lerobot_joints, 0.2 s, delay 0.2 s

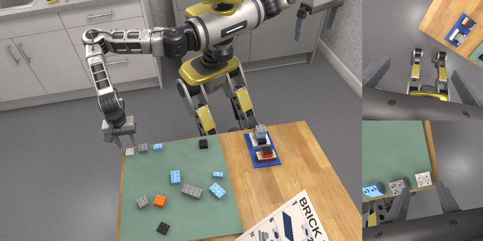R joints 80 127 -96 119 -92 75 16, 161 -531 70, 0 0 -100, -40 -92 0, 46. L joints 131 30 -91 93 -53 106 -117, 369 105 386, 0 0 -100, -9 -100 0, 110. Torso joints 324. Base. Camera 851 -563 823, -65 25 -72, 48 87 -13
{"right_j1.pos": 79.7, "right_j2.pos": 127.1, "right_j3.pos": -95.7, "right_j4.pos": 119.3, "right_j5.pos": -91.7, "right_j6.pos": 74.8, "right_j7.pos": 15.6, "right_grip.pos": 42, "left_j1.pos": 130.7, "left_j2.pos": 29.9, "left_j3.pos": -91.1, "left_j4.pos": 93.0, "left_j5.pos": -52.8, "left_j6.pos": 106.1, "left_j7.pos": -117.2, "left_grip.pos": 100, "t1.pos": 323.8, "forward.pos": 0.0, "left.pos": 0.0, "turn_left.pos": 0.0}

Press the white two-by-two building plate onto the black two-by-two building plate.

{"right_j1.pos": 79.5, "right_j2.pos": 126.9, "right_j3.pos": -97.0, "right_j4.pos": 118.9, "right_j5.pos": -92.3, "right_j6.pos": 73.5, "right_j7.pos": 15.5, "right_grip.pos": 42, "left_j1.pos": 130.7, "left_j2.pos": 29.9, "left_j3.pos": -91.1, "left_j4.pos": 93.0, "left_j5.pos": -52.8, "left_j6.pos": 106.1, "left_j7.pos": -117.2, "left_grip.pos": 100, "t1.pos": 323.8, "forward.pos": 0.1, "left.pos": 0.0, "turn_left.pos": 0.0}
